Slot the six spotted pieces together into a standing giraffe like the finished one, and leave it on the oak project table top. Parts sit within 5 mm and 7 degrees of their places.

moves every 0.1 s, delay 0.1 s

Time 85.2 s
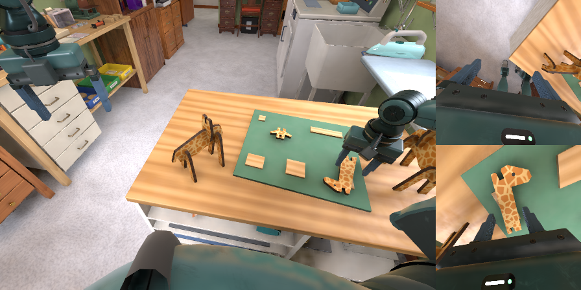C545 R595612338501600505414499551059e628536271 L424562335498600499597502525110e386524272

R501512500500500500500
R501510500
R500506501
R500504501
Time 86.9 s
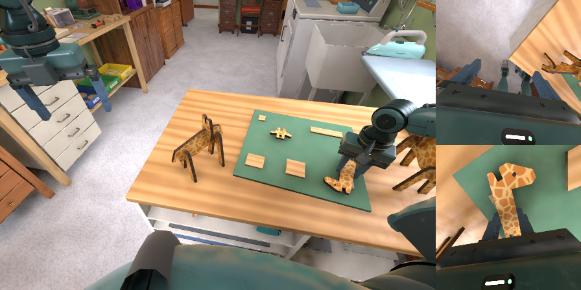C545 R595618338501600505414499551035e627538273 L424562335498600499597502525110e386524272

R500488499
R499487499
R500489500
R500492501
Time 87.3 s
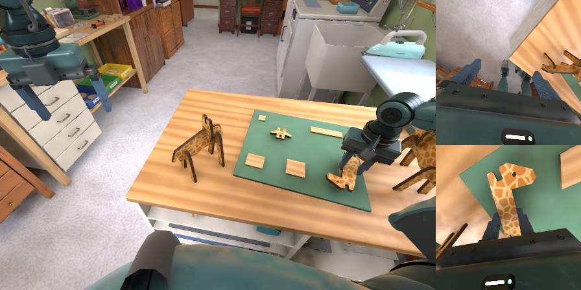C545 R595613338501600505414499551035e628536271 L424562335498600499597502525110e386524272

R500495501
hold
hold
hold
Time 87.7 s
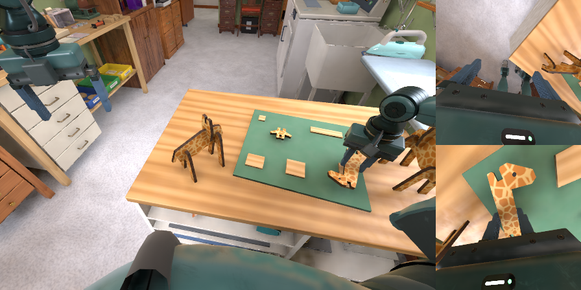C545 R595610338501600505414499551035e628536271 L424562335498600499597502525110e386524272

R495494503501502502500
R490489507502505505500
R484487509503510508500
R479487510504513511500
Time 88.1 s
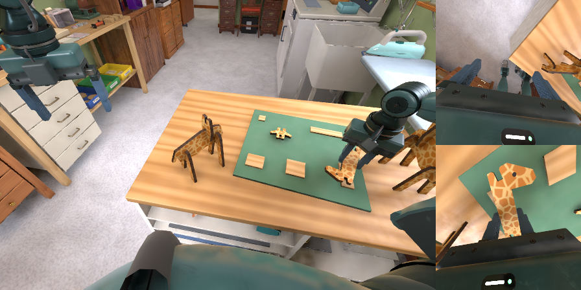C545 R592607340497600507417494555035e628536271 L424562335498600499597502525110e386524272

R473485510502514512500
R468481511500514513500
R464476511498513513500
R460472511498512514500
